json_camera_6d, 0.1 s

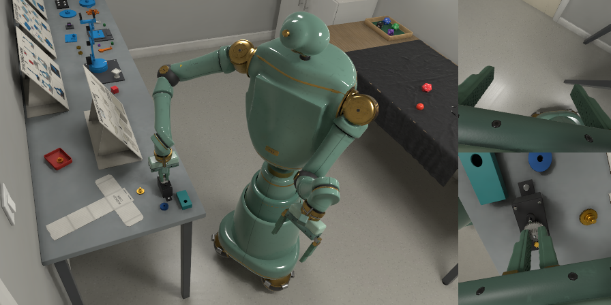R -266 103 1587, -9 71 70, -91 22 -35, 12. L 185 281 1190, -44 81 38, -63 -58 51, 110. Base. Camera 1280, 9 -71 -70
{"right": {"position": [-0.266, 0.103, 1.587], "rotation": [0.402, 0.665, -0.629, -0.911, 0.224, -0.345], "gripper": 0.012}, "left": {"position": [0.185, 0.281, 1.190], "rotation": [-0.638, 0.017, -0.770, -0.633, -0.580, 0.512], "gripper": 0.110}, "base": [0.000, 0.000, 0.000]}

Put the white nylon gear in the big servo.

{"right": {"position": [-0.266, 0.104, 1.587], "rotation": [0.401, 0.665, -0.630, -0.912, 0.224, -0.344], "gripper": 0.000}, "left": {"position": [0.185, 0.282, 1.190], "rotation": [-0.638, 0.017, -0.770, -0.633, -0.580, 0.512], "gripper": 0.110}, "base": [0.000, 0.000, 0.000]}
